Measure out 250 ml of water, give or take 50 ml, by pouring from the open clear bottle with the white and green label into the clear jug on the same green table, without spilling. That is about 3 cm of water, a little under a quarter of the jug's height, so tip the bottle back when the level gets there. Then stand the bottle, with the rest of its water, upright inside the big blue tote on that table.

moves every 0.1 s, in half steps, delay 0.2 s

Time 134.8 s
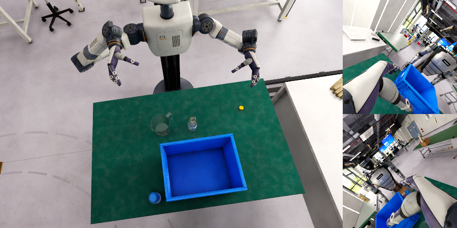C567 R439689380574524437435504424096t515488623i521606624m504606625r487607622l472604602e359733432 L578728392436532430424485563096t515512623i521394624m504394625r487393622l472396602e611779483

hold
R500494500 L500496500
R500482500e500482500 L500482500e500482500
R500464500e500464500 L500464500e500464500
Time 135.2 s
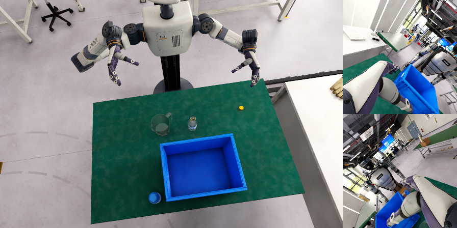C567 R439688380574524437435504424096t515488623i521606624m504606625r487607622l472604602e359733432 L578728392436532430424485563096t515512623i521394624m504394625r487393622l472396602e611778483

R500448500e502450500 L500448500e502448500
R500446502e503450497 L500446502e503446497
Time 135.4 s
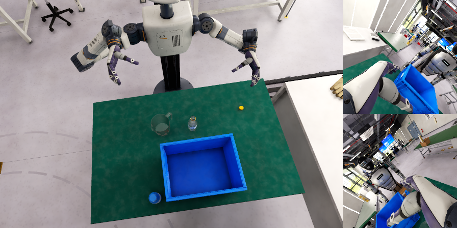C567 R439684380574524438435504424096t515488623i521606624m504606625r487607622l472604602e360729432 L578723392436532430424485563096t515512623i521394624m504394625r487393622l472396602e612775483

R500448500e503452497 L500448500e503448497
R500454500e501456498 L500454500e500454498
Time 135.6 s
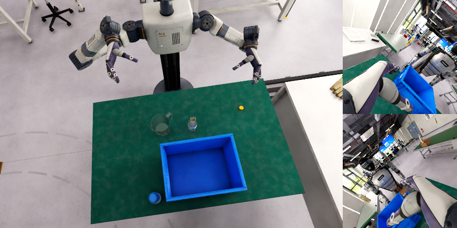C567 R439680380574524438435504424096t515488623i521606624m504606625r487607622l472604602e360724432 L578719392436532430424485563096t515512623i521394624m504394625r487393622l472396602e612770482

R500456500e498456500 L500458498e498456500
R500464500e495458505 L500464500e495464503
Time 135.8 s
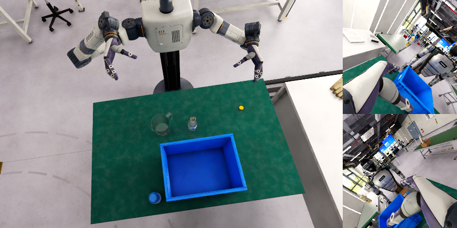C567 R439675380574524438435504424096t515488623i521606624m504606625r487607622l472604602e360720431 L578714392436532430424485563096t515512623i521394624m504394625r487393622l472396602e612765482

R498480500e494474508 L500478500e495478505
hold
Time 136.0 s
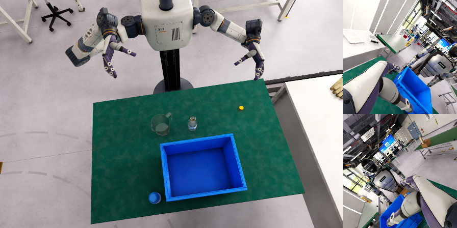C567 R439671380574524438435504424096t515488623i521606624m504606625r487607622l472604602e360715432 L578710392436532430424485563096t515512623i521394624m504394625r487393622l472396602e612761482

hold
hold
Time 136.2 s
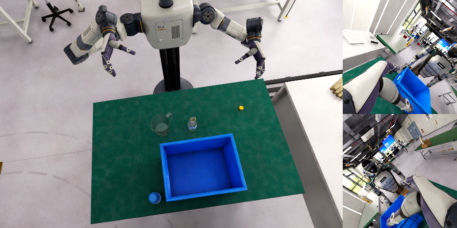C567 R439670381574524437435504424096t515488623i521606624m504606625r487607622l472604602e359714433 L578709392436532430424485563096t515512623i521394624m504394625r487393622l472396602e611760483

hold
hold
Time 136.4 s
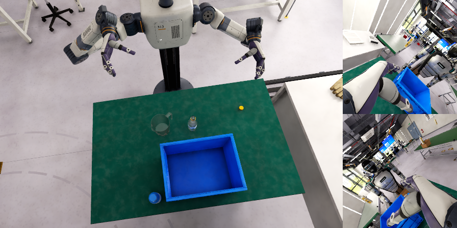C567 R439671380574524437435504424096t515488623i521606624m504606625r487607622l472604602e359714432 L578710392436532430424485563096t515512623i521394624m504394625r487393622l472396602e611760483

L495512497501502498500t500499500i500501500r500505500l500503502
L487526489503506495500t500492502i500504501m500502500
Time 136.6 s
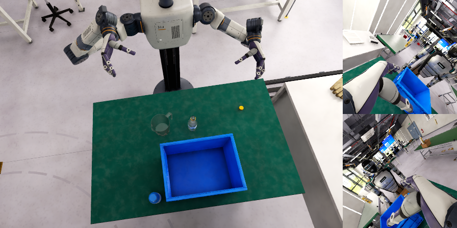C567 R439670380574524437435504424096t515488623i521606624m504606625r487607622l472604602e359714432 L578710392436532430424485563096t515512623i521394624m504394625r487393622l472396602e611760483

L474552475504514491500t500496501m500505500
L465572465505518487500t500489503i500507502m500503501
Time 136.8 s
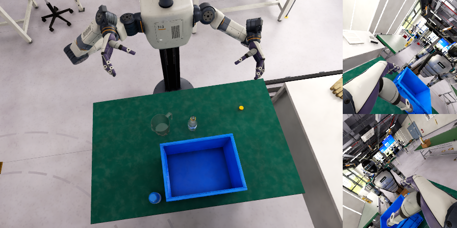C567 R439670381574524437435504424096t515488623i521606624m504606625r487607622l472604602e359714432 L577712392435534432425485564096t515510624i521396625m504394625r488397622l472398604e611761483

L458588460506520482500t500501500i500501500m500503500
L454592461506522482500
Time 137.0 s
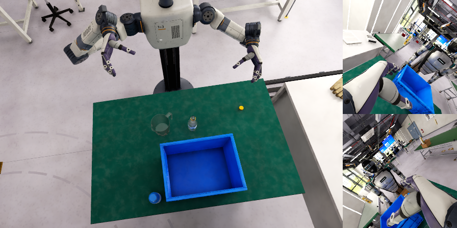C567 R439670380574524437435504424096t515488623i521606624m504606625r487607622l472604602e359714432 L573719388433538436428488569092t515506625i521399626m504398626r488398622l472399604e609763483

L450594462506522482500t500504499
L451594464506522482500i500499500
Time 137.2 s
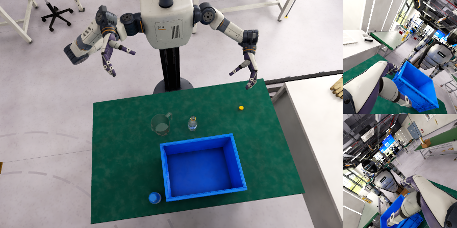C567 R439670380574524437435504424096t515488623i521606624m504606625r487607622l472604602e359714432 L569728385431544442433490573092t515506625i521400625m504399625r487398622l472399604e608766484

L453594466506522482500
L451594466508522482500
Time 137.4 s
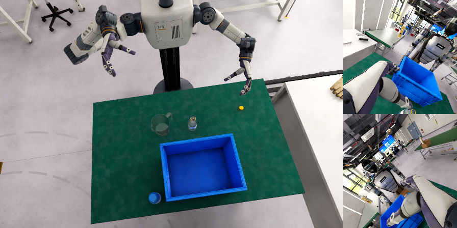C567 R439670380574524437435504424096t515488623i521606624m504606625r487607622l472604602e359714432 L563740381429550450440494579094t515507625i521398625m504399625r487398622l472399604e606769483

L452594468506522480500
L450594471506522480500
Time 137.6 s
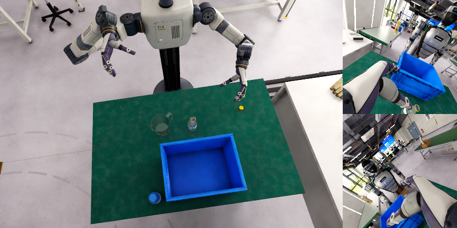C567 R439670380574524437435504424096t515488623i521606624m504606625r487607622l472604602e359714432 L558749378429556457446495584094t515507625i521399625m504399625r487398622l472399604e604771482

R500500500 L449596473506522480500
L449596473506522482500
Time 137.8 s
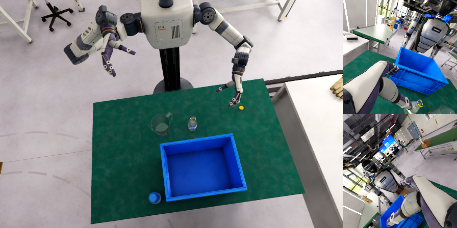C567 R439670380574524437435504424096t515488623i521606624m504606625r487607622l472604602e359714432 L553759375430561464452497588094t515507624i521399625m504399625r487398622l472399604e602773481

L449596475506522482500
L449596477504522481500
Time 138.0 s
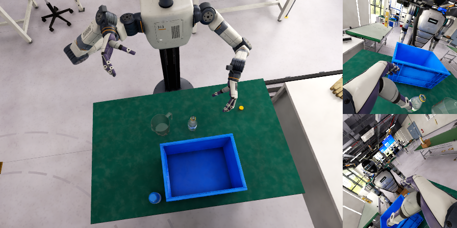C567 R439670380574524437435504424096t515488623i521606624m504606625r487607622l472604602e359714432 L549767373431565469457498590094t515507624i521399625m504399625r487398622l472399604e600775479

L448598481504522481500
L449598483504522481500
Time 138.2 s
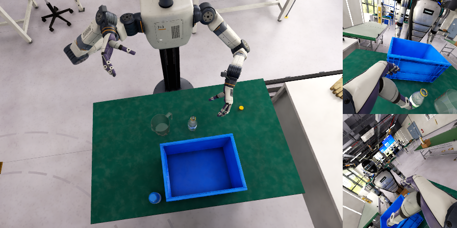C567 R439670380574524437435504424096t515488623i521606624m504606625r487607622l472604602e359714432 L544776371433570475464499593094t515507624i521399625m504399625r487398622l472399604e597777477

L449594483504524481500
L451590485504522481500
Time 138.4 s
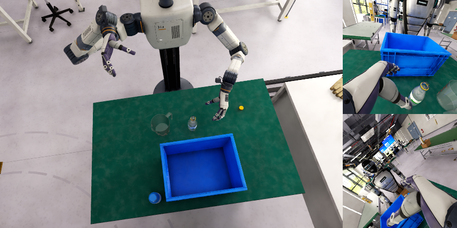C567 R439670380574524437435504424096t515488623i521606624m504606625r487607622l472604602e359714432 L539786370436575481472500596094t515507624i521399625m504399625r487398622l472399604e594779475

L462572488503518485500
L474552494502512489500
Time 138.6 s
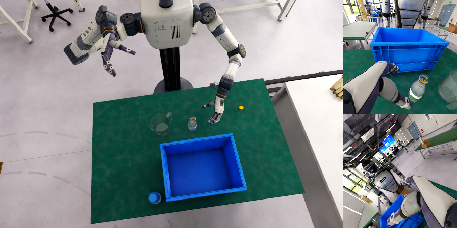C567 R439670380574524437435504424096t515488623i521606624m504606625r487607622l472604602e359714432 L533798368441580489481500598094t515507624i521399625m504399625r487398622l472399604e591780472

L487526497
hold
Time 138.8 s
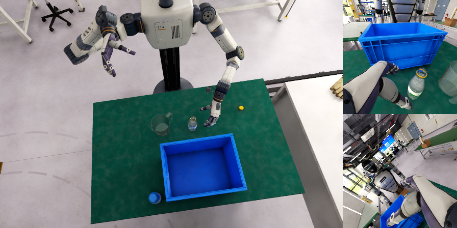C567 R439671380574524437435504424096t515488623i521606624m504606625r487607622l472604602e359714432 L531801368443581491485500599094t515507624i521399625m504399625r487398622l472399604e589781470

hold
L500500502502500500500
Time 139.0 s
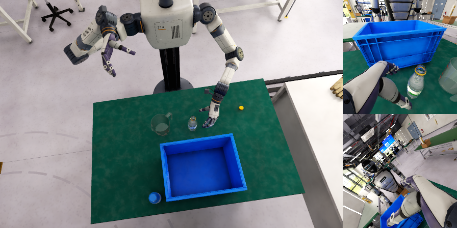C567 R439670380574524437435504424096t515488623i521606624m504606625r487607622l472604602e359714432 L530802368443582491485501599094t515507624i521399625m504399625r487398622l472399604e589782470

hold
hold
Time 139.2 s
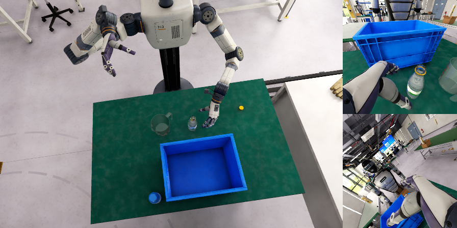C567 R439670380574524438435504424096t515488623i521606624m504606625r487607622l472604602e359714432 L530803368443582492485500599094t515507624i521399625m504399625r487398622l472399604e589782470

hold
L491510496t500496500i500505500m500505500r500505500l500504502
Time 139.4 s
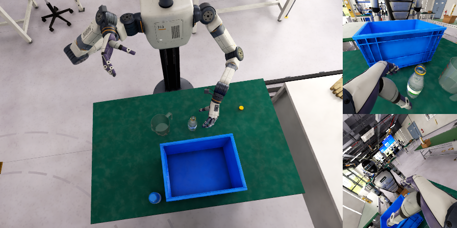C567 R439670380574524438435504424096t515488623i521606624m504606625r487607622l472604602e359714432 L530803368443582492485500599094t515507624i521399625m504399625r487398622l472399604e589782470

L480522492
L465540490t500496500i500504500m500505500r500505500
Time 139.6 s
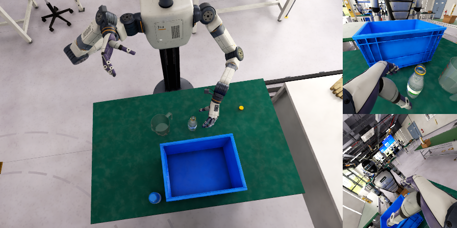C567 R439670380574524438435504424096t515488623i521606624m504606625r487607622l472604602e359714432 L530803368443582492485500599091t515506625i521400626m504400625r488399622l472400604e589782470

L452550487t500497500i500504500m500504500r500505500l500502501
L445558486t500496500l500502501
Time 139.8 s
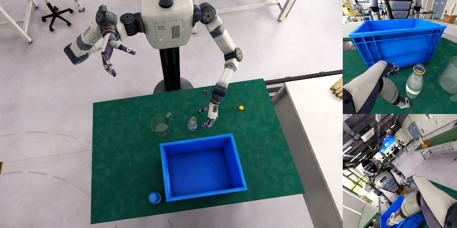C567 R439670380574524437435504424096t515488623i521606624m504606625r487607622l472604602e359714432 L526808366443582492485500599083t515503625i521404626m504404625r488404622l472402606e586783469

L445552486498500500500t500495500r500502500l501503501
L455542490t500498500
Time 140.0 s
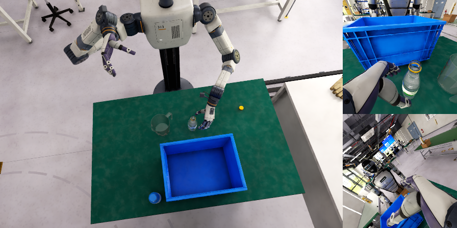C567 R439670380574524437435504424096t515488623i521606624m504606625r487607622l472604602e359714432 L520813365443582492485500599078t515500625i521407626m504406625r488407622l472404607e581786468

L466530494t500496500i500503500m500502500
L481516496t500501500i500501500m500501500
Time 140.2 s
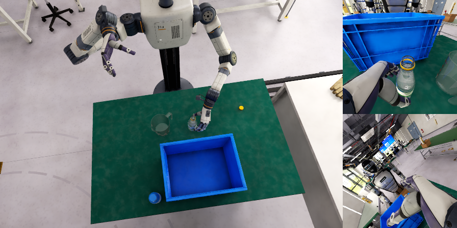C567 R439670380574524437435504424096t515488623i521606624m504606625r487607622l472604602e359714432 L517817364443582492485500599076t515498625i521407626m504407625r488407622l473406607e577788467

Li500499500l500501501
hold
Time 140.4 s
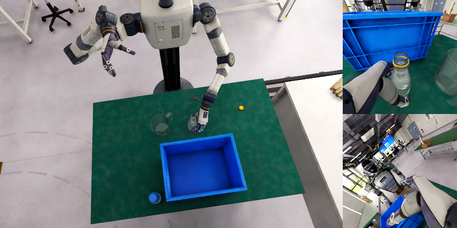C567 R439670380574524437435504424096t515488623i521606624m504606625r487607622l472604602e359714432 L514819364443582491485500599074t515497625i521409626m504408625r488407622l473406607e575789466

Li500499500l499500500
Ll500499500
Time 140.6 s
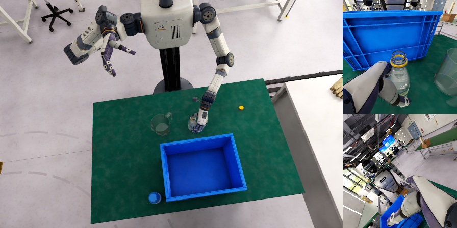C567 R439670380574524438435504424096t515488623i521606624m504606625r487607622l472604602e359714432 L514819364443582491485500599076t515499625i521407626m504408625r488407622l473407608e575789466

Lt500497500i500504500m500505500r500505500l500509502
hold
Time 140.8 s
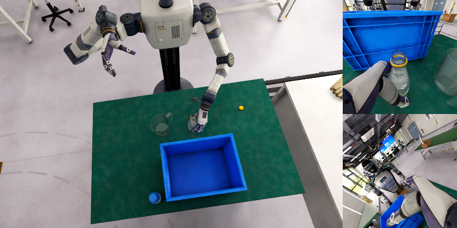C567 R439670380574524438435504424096t515488623i521606624m504606625r487607622l472604602e359714432 L514819364443582491485500599076t515499625i521407626m504408625r488407622l472406607e575789466

Li500504500m500505500r500505500l500508501
Lt500497500i500504500m500505500r500505500l500504500
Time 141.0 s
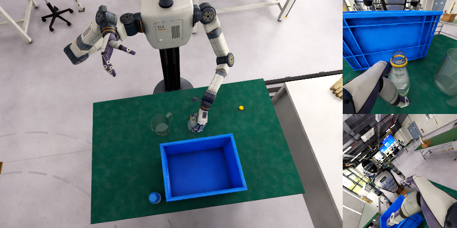C567 R439670380574524438435504424096t515488623i521606624m504606625r487607622l472604602e359714432 L514819364443582491485500599070t515497625i521411626m504412625r488411621l472415609e575789466

Lt500497500i500504500m500505500r500505500l500504500
Lt500497500i500504500m500505500r500505500l500505500
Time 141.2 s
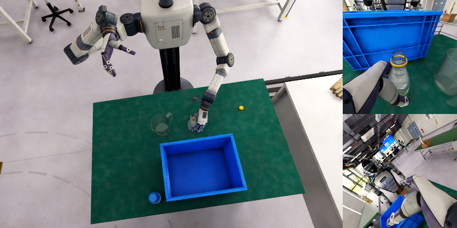C567 R439670380574524438435504424096t515488623i521606624m504606625r487607622l472604602e359714432 L514819364443582491485500599068t515496625i521412626m504414625r488413622l472417609e575789466

Lt500497500i500504500m500505500r500505500l500504500
Lt500497500i500504500m500505500r500505500l500504500
